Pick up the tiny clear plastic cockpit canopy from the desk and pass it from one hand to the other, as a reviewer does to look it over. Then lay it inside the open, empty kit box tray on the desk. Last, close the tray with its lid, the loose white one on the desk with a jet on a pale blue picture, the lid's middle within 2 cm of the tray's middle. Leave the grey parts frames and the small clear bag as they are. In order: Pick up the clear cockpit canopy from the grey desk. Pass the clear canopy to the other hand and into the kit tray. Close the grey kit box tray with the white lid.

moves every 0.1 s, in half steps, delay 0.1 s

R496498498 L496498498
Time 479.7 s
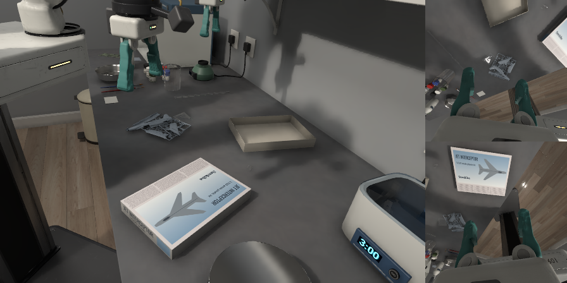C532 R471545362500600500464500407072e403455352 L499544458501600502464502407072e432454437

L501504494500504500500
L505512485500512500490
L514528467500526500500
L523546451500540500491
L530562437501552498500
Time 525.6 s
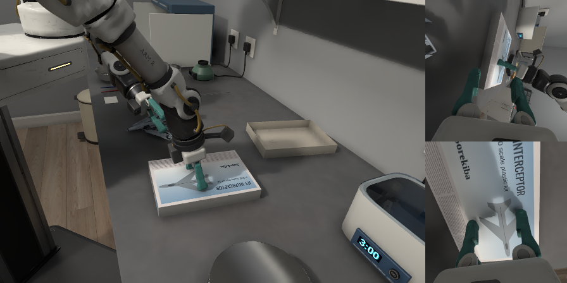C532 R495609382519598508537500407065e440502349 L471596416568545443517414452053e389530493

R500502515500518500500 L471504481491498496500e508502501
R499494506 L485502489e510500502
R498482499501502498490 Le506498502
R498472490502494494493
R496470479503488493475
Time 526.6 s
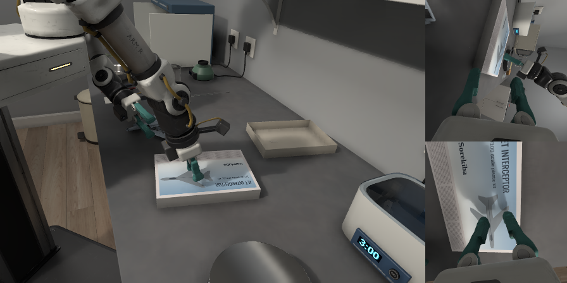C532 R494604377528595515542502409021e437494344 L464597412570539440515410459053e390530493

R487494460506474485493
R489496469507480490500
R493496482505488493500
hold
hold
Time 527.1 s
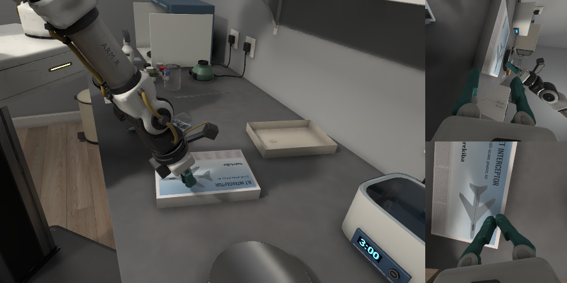C532 R492603368534591525559501419000e435492333 L464597412570539440515410459053e390530493

hold
hold
R499498497
R498498495
hold
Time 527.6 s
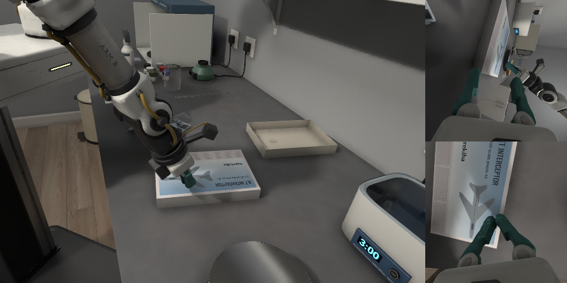C532 R492603368534590526559501419000e435492332 L464597413570539440515410459053e390530493

hold
R499500497
hold
hold
R499500497500496500500 L496498494500496500500e497506497
R502504496500490500500 L495500487500494500500e495514496
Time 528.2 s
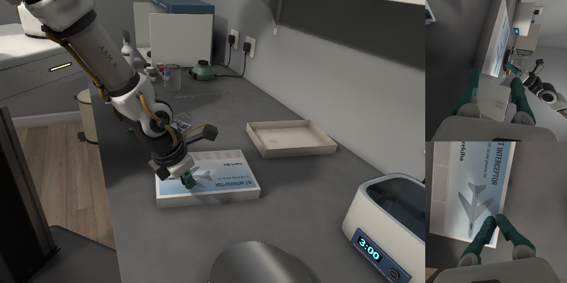C532 R492603368534590526559501419000e435492332 L464597413570539440515410459053e390530493

R507512494500480500500 L493500475500488500500e496526494
R509518493500474500500 L490502467500484500500e510536491
R512518492500476500500 L486502461500480500500e522538494
R508516492501484498500 L485504465500480500500e531540494
R503516497501490498500 L488502473500484500500e531534494
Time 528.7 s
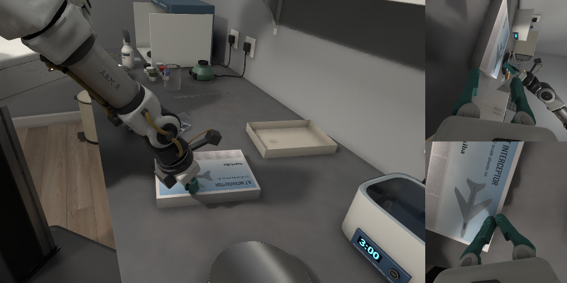C532 R494606367529591530571501429000e435501322 L463598407576539448519410461053e391536492

R501514498 L491502481502490501500e523524497
R498510499 L493500491502494501500e514512497
R496506498 L495500496
R496504498
hold
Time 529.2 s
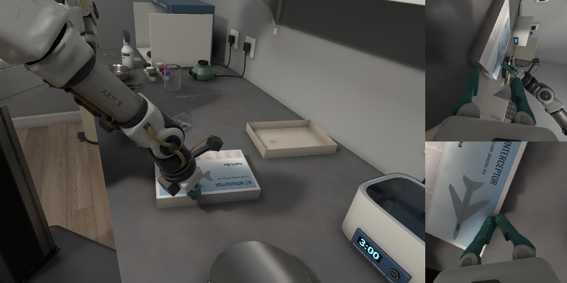C532 R494609366529590532574500432000e435506319 L461598403580540455523410462053e396541491

hold
R497502497
R498502495
R499502493
R499502493
R499502493
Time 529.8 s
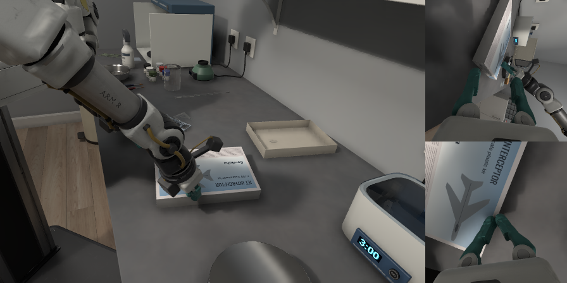C532 R494609366529590532574500432000e435506319 L461598403580540455523410462053e396541491

R499502493
R499502493
R498500495
R500500496
R499500497
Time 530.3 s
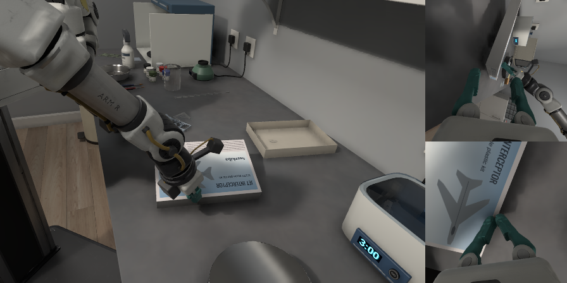C532 R495609364529590532574500432000e435506318 L461598403580540455523410462053e396541491

hold
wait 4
L500500500
hold
hold
hold
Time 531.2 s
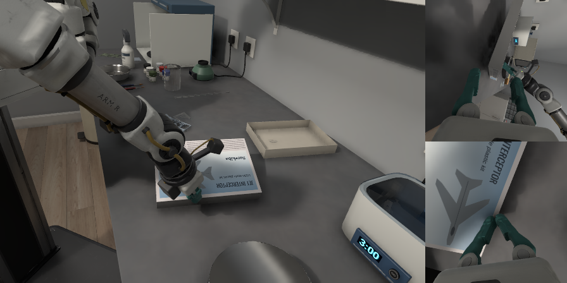C532 R495609364528590532574501432000e435506318 L461599403580540455523410462053e396541491

L503500497
L509502495498500499500e523506501
L517504490e542508503
L523508488e558510501
L528510486e557512499
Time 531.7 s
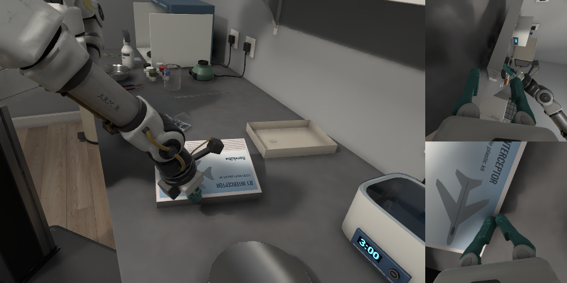C532 R495609364529590532574501432000e435506318 L463599402580539455523410463053e400542491

L527512488e546516494
L525508487
L521508487
L514506489
L508504492
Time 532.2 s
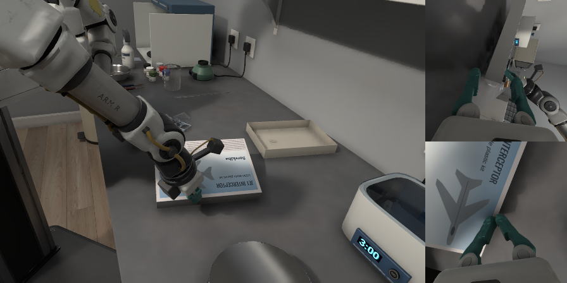C532 R495609364528590532574501432000e435506318 L470602399580539455523410463053e410546490

hold
hold
hold
L498498499498500499460
L498498499498500499460
L498500499500500500460
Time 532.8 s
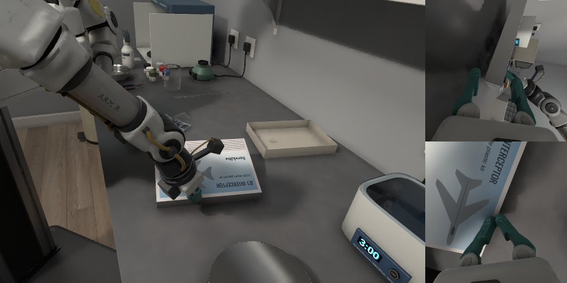C532 R495609364528590532574501432000e435506318 L471602398580539455523410463053e411547489

hold
L498498499500500500460
L498498499501500498468
hold
L497498501500500500500
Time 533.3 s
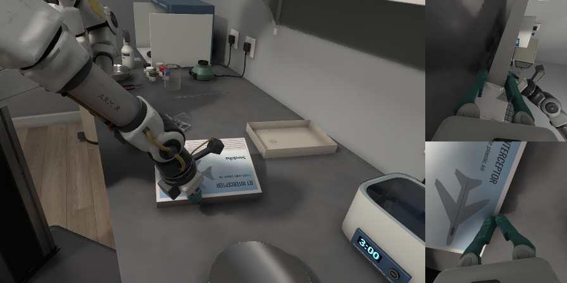C532 R495609364528590532574501432000e435506318 L471603398580539455522410463028e411547489

hold
hold
hold
R498488495
R497474486 L498498499
R489454471500502500500
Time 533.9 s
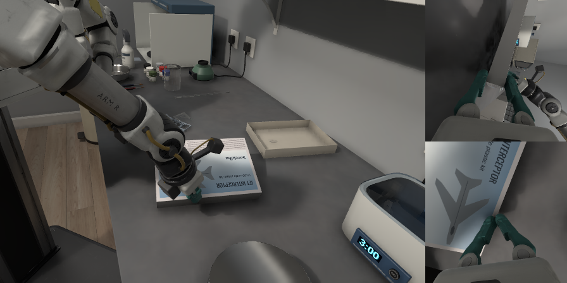C532 R495608364528590532574501432000e434506317 L471603398580538454522410463028e411547489

R475442457499506502500
R458434440497508501500
R445432430497510503500
R435430424498510504500 L499494502
R433430427498510504500e423436451 L504488506497500501500
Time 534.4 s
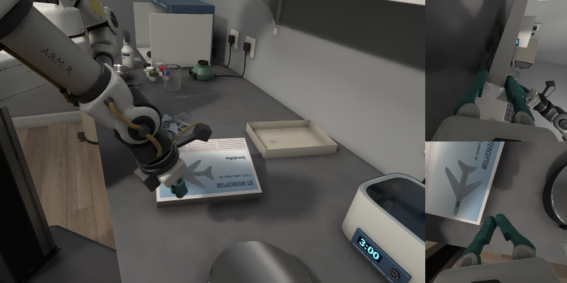C532 R488595353530591529570500429000e426492310 L471603398580539455522410463028e411547489

R433434429498510504500 L509476510493500501500
R437442434498510506500 L515468515489498500500
R451456448 L523464523489498500500
R467470466499504502500 L532464531487498501500e500458515
R483486484 L543468542487498501500e508450517
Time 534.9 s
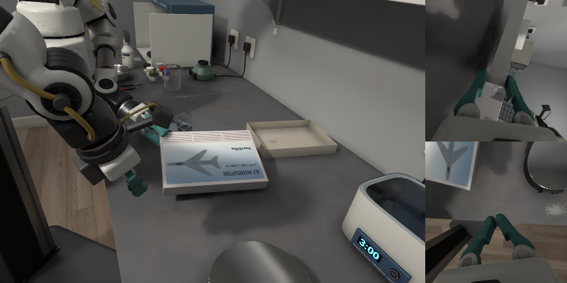C532 R473581337529592525564500423000e407477302 L474597401580537453524408468028e410542491

R494494493 L553476554487498501500
R498498499499500502500 L560480559487498501500
R498498499 L565482561488498502500e494470508
L571486563491498500500e513470506
L581490565e514482504
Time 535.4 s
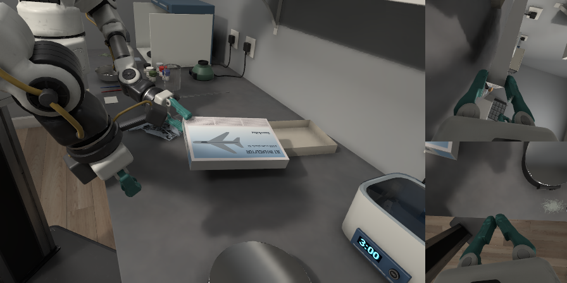C532 R471579334529593524563500423000e405476301 L487592413580533450526406479028e409532494

L587496566e509502500
L587498566
L587500566e522514494
L584500567e550488495
L584502567
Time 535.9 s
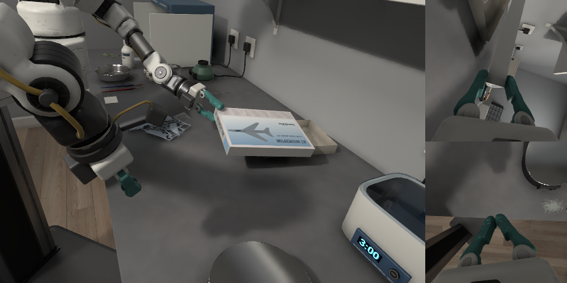C532 R471579334529593524563500423000e405476301 L511591431580532450526405481027e413532494

L584502567
L584502567
L580500563
L569502552
L559506541e551498474
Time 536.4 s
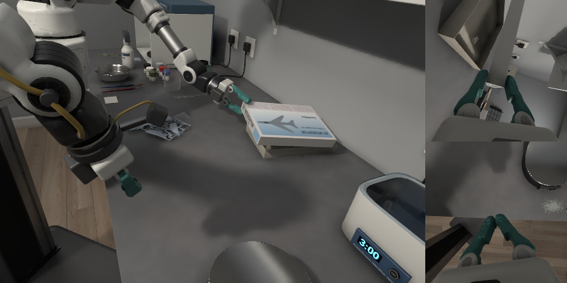C532 R471579335529593524563500423000e405476301 L531592446580532449526405481027e433522490

L540508528
L524508519
L510504511
hold
hold
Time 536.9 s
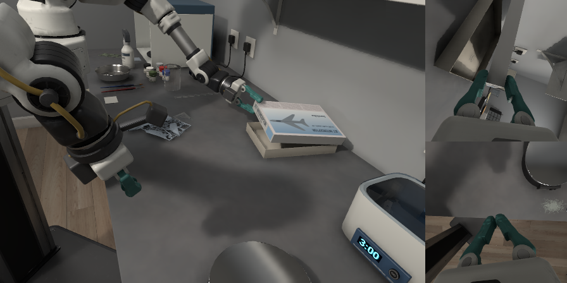C532 R471579335529593524563500423000e405476301 L540593452580532450526405481027e442522486

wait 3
L497498497
hold
L496496498498500499500
hold
hold
